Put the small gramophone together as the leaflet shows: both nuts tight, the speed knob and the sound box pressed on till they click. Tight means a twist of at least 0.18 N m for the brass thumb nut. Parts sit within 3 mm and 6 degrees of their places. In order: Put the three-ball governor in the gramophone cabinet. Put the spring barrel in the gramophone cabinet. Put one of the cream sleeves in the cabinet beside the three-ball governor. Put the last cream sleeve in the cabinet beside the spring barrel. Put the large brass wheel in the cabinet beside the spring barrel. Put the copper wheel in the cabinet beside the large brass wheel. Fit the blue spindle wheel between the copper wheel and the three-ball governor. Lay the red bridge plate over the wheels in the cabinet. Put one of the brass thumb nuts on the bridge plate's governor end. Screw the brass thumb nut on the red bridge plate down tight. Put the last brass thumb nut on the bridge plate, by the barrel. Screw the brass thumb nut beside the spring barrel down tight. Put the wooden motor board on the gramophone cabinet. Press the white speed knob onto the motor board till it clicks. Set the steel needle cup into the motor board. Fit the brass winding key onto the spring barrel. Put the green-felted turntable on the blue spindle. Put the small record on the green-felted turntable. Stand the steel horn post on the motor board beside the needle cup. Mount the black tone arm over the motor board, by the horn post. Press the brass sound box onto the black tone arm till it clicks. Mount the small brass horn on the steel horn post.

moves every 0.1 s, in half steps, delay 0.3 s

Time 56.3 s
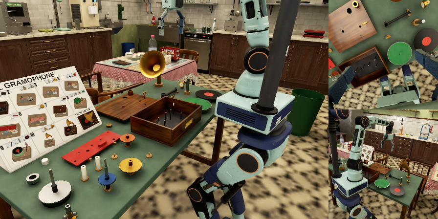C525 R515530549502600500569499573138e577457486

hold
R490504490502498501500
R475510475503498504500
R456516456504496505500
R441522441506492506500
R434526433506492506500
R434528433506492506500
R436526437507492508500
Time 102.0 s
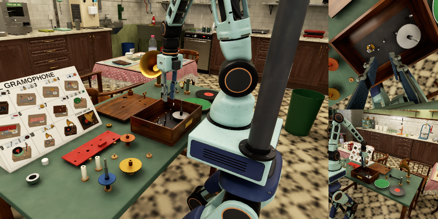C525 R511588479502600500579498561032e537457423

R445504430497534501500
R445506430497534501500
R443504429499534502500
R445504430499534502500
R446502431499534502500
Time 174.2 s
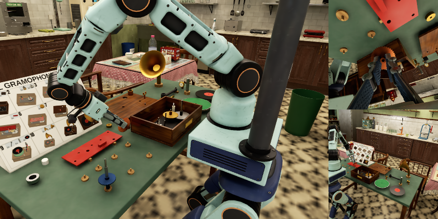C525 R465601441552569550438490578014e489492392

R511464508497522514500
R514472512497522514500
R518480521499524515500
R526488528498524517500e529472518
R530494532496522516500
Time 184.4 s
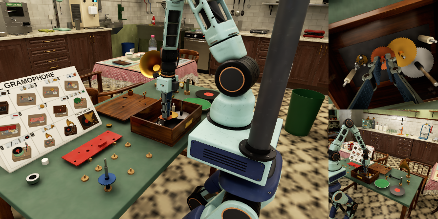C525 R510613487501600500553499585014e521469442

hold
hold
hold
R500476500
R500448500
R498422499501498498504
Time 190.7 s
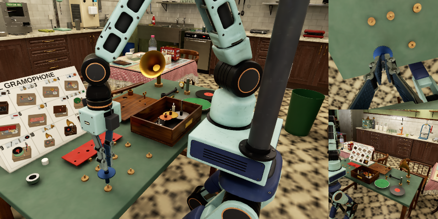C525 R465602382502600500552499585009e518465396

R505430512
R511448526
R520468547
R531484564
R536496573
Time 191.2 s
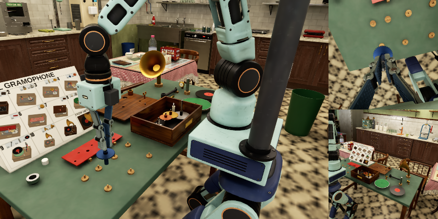C525 R465585384502600500552499585009e530459400

R538500577
R540502578
R538500577
R537500579
R535500578
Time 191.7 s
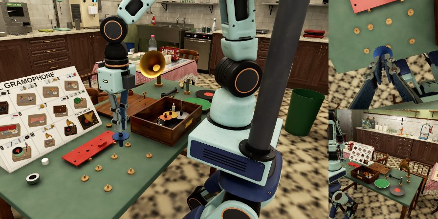C525 R474582403502600500552499585009e540456407

R537502579
R536500576
R535500575
R534498577
R534496577
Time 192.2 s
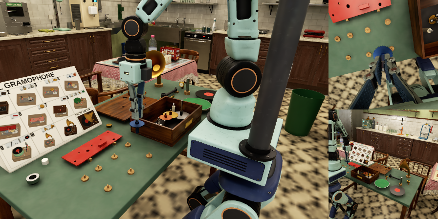C525 R485582425502600499552500585009e548454412

R534496577
R535500578
R535502578
R535502578
R535500578
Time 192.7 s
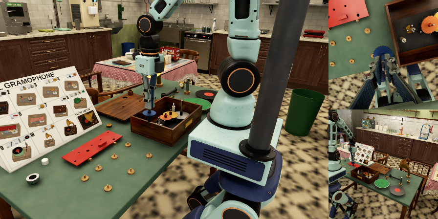C525 R494581446502600499552500585009e552454414

R535500575
R536502573
R534508568
R528520558
R515544535
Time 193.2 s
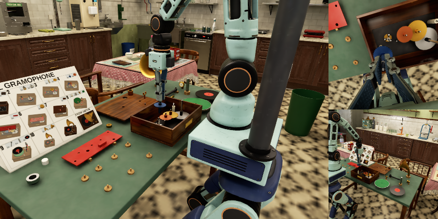C525 R504582467502600500552499585009e549454418

R505562516
R502554505
R500534500
R501514498
hold
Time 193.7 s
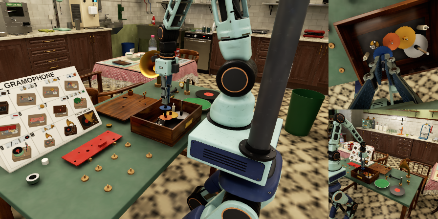C525 R509593478503600500552499585009e538458426

hold
hold
R498500499499500502500
R499502497
R501502498501500503500
R501502498
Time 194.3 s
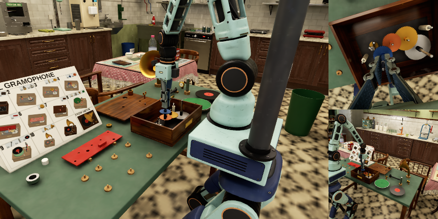C525 R509596478502600500552499585009e535459428

R500502500
R500504500
R500504500
R500502500
R500502500
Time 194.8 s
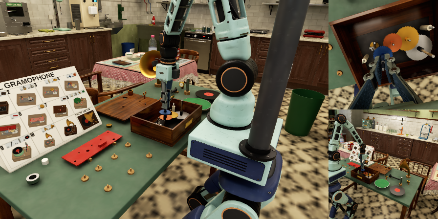C525 R509596478500600500552499585009e535459428

R499502502
R500504500
hold
R503502499
R502504501
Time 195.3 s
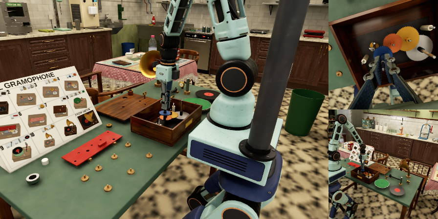C525 R509597478500600500552499585009e534459429

R500504500
R500504500
R500506500
R500508500
R500508500
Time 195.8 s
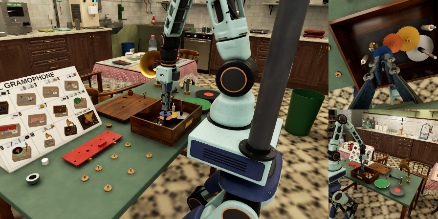C525 R510598478500600500552499585009e534460429

R500508500
R499508502
R499508502
R500508500
R500508500
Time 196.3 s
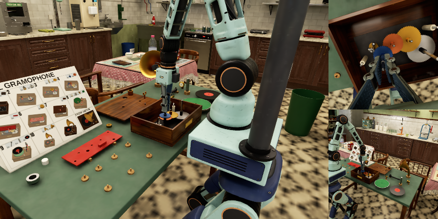C525 R510601478501600500552499585009e532460431

R500508500
R500508500
R500508500
R500508500
R500506500
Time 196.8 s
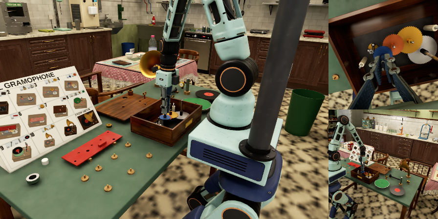C525 R510603478501600500552499585009e530461432

R501504498
R500504500
R500504500
hold
R498502499
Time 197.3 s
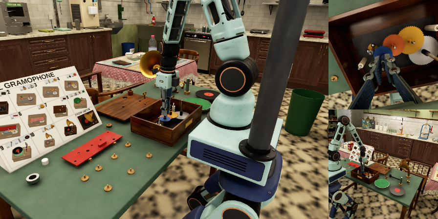C525 R510605478500600500552499585009e529462434

R500504500
hold
R500502500
hold
R500502500
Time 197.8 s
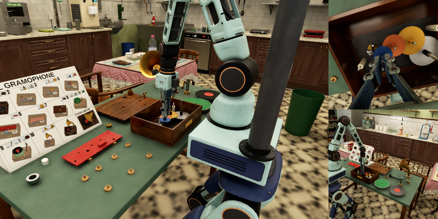C525 R510606478501600500552499585009e528463435

R500504500
hold
R500500500
hold
hold
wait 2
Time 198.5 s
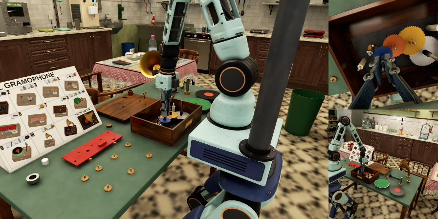C525 R509607478501600500552499585009e528463435

hold
R500500500500500500519
hold
hold
hold
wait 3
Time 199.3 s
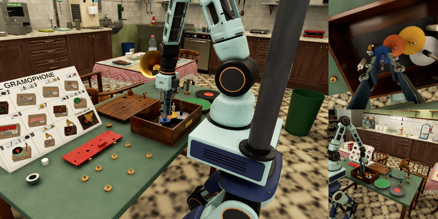C525 R510607478500600500552499585028e528463435

hold
R499476502499500497505
R497450501
R497426496
R497416494498502499497
R489434487499512497500
R477460483499520497500
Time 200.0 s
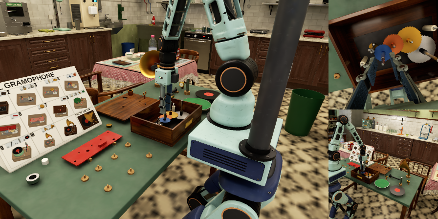C525 R509599478502600500552499585033e531461431

R465486477498526499500
R460500472500532500500
R456506472500532500500
R453508473500532500500
R453508473500532500500
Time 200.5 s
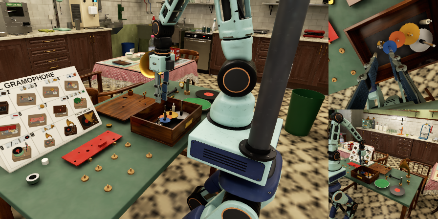C525 R503587473502600499566499575030e540456422

R456508472500532500500
R454508471499534502500
R453510473499534502500
R455508474500532500500
R456508472500532500500
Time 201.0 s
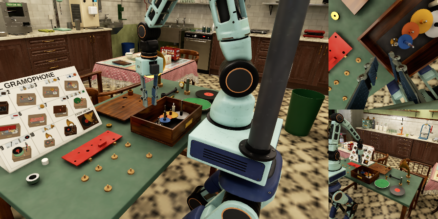C525 R491589466503600499586498551030e534458420

R457508470499532502500
R457508470499532502500
R454506471502532501500
R452508470500534500500
R452508470499532502500
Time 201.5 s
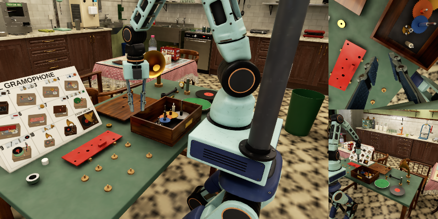C525 R478591458502600498598498521030e526461417

R456508472499532502500
R458506473500532500500
R455506474500532500500
R453506473501534503500
R454506471501534503500e472518472
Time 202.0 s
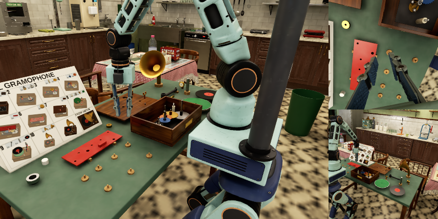C525 R466593450502600498599498490030e518464412

R456512472500532500500
R457524475500530500500
R462548478500524500500
R469570481499516502500
R476588485499512502500
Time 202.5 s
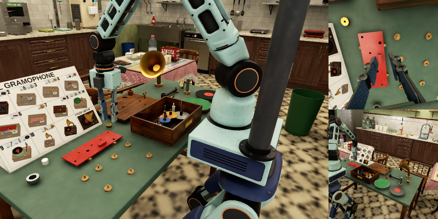C525 R453596443501600498591498459030e509469405

R482592491501508503500
R492572494501504503500
R499544497
R503518499
hold
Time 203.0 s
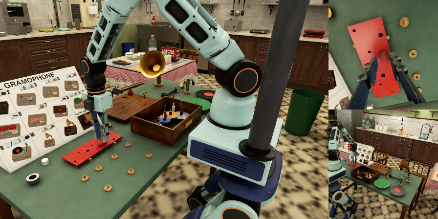C525 R446617438501600498585498447030e495482404

hold
R500502500
R500502500499500497496
R501498498
R502496496
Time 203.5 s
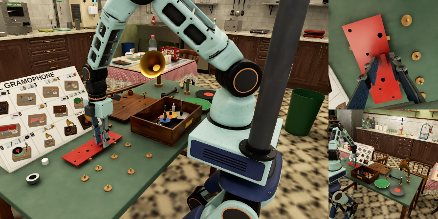C525 R446621438500600498585499447030e492485404

hold
hold
R500500500500500500496
hold
R500500500500500500478
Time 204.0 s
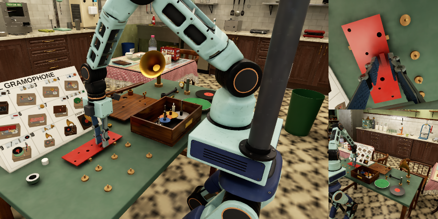C525 R446620438501600498585498447026e492485404

hold
hold
hold
hold
hold
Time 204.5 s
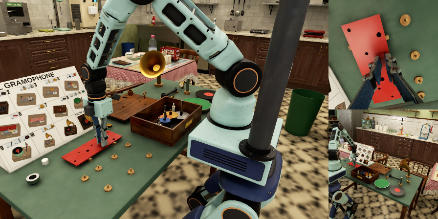C525 R446620438501600498585498447012e492485404

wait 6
R500498500
R503496499
R502492501
R500488500
R500484500
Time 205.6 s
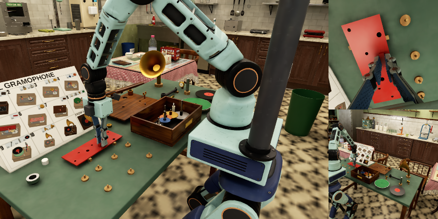C525 R446620438501600498585498447011e492485404

R500482500
R498478499
R498476499
R500474500
R502472501
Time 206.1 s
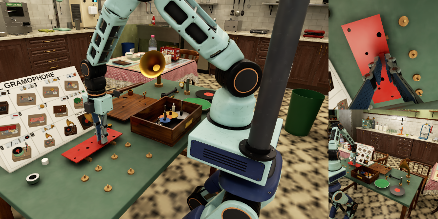C525 R447617438501600498585498447011e494483403

R500470500
R500472500
R500476500
R500480500
R498484499
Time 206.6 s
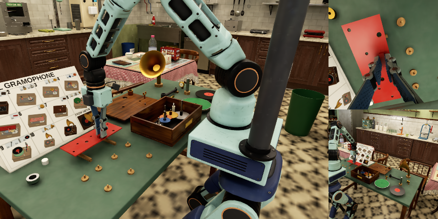C525 R447609438501600498585498447011e498479403

R498488499
R500494500
hold
hold
R502482501
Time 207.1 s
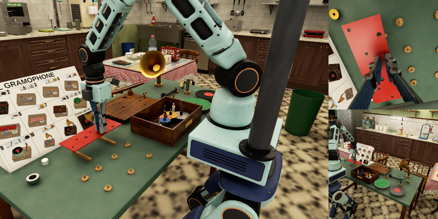C525 R446605438501600498585498447011e500477402

R504464502
R508446502
R511436501
R513432505
R516440508
R526454516
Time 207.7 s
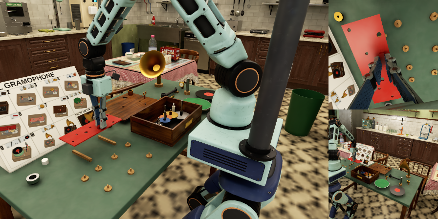C525 R447598438501600498585498447011e504473402

R537470524
R547484534
R554496538
R554500538
R556500539
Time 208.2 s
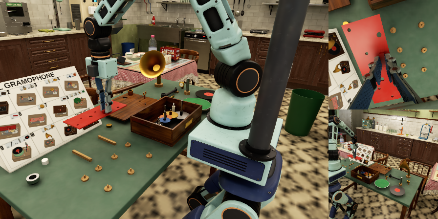C525 R454584442501600498585498447011e515466403

R558500540
R558498540
R555498541
R555498541
R556498539
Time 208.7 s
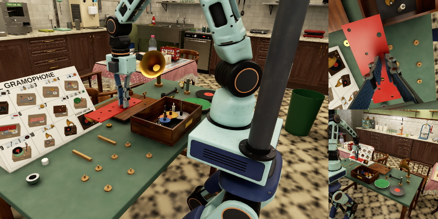C525 R469584452501600498585498447011e523461409

R556496539
R555496541
R556500539e513496509
R556498539
R557496537
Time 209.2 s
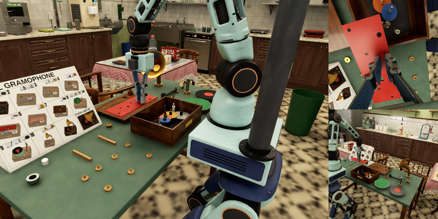C525 R485583464501600498585498447011e531458414

R558498540
R555502541
R555502541
R557498542
R559496543
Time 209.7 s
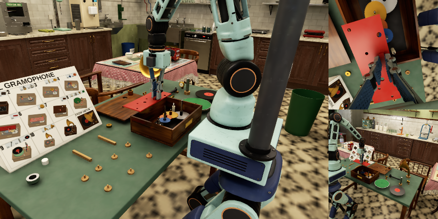C525 R501583474501600498585498447011e535457417

R554500538
R544512533
R531526523
R516528513
R505524503
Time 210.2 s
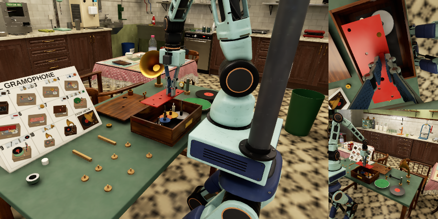C525 R516583486501600497585498447011e537457422

R500512500
hold
hold
hold
R501500498
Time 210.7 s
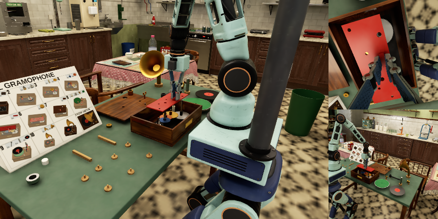C525 R521590489501600498585498447011e532460427

R500504496
R500504496
R501504498
R502506501
R502506501
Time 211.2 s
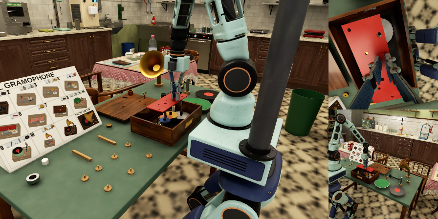C525 R521590488501600498585498447011e532460427

R501506498
R501506498
R500506500
R500504500
R498502499
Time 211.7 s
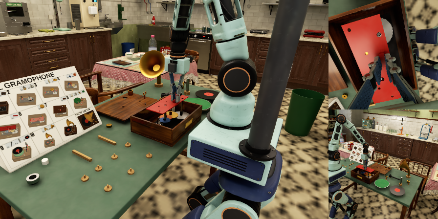C525 R521592488501600498585498447011e530460428

R498502499
R500504500
R502504501
R500502500
R500502500
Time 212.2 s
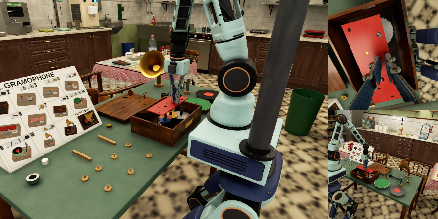C525 R521594488501600498585498447011e529461428

R500504500
R500506500
R501508498
R501508498
R500508500
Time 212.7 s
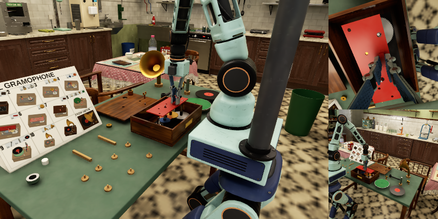C525 R521595488501600498585498447011e528461429

R500508500
R500506500
R498504499
R500504500
R500506500
